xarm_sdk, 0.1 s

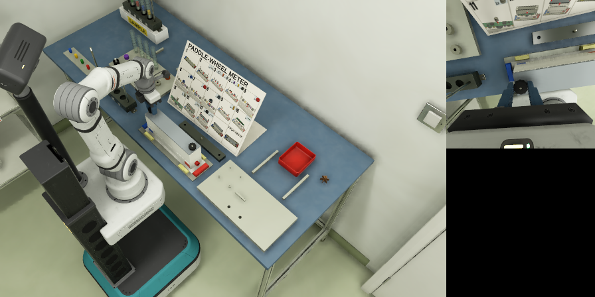R 305 117 121, 0 0 -100, -7 -100 0, 29. Base. Camera -207 -819 1356, 39 40 -83, 72 -69 0
arm.set_servo_cartesian([304.6, 116.9, 120.7, 179.8, -0.3, -4.2])
arm.set_gripper_position(223)
base.move(0.0, 0.0, 0.0)

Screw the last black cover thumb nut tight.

arm.set_servo_cartesian([304.6, 117.1, 120.6, 179.8, -0.3, -32.2])
arm.set_gripper_position(160)
base.move(0.1, 0.1, 0.0)
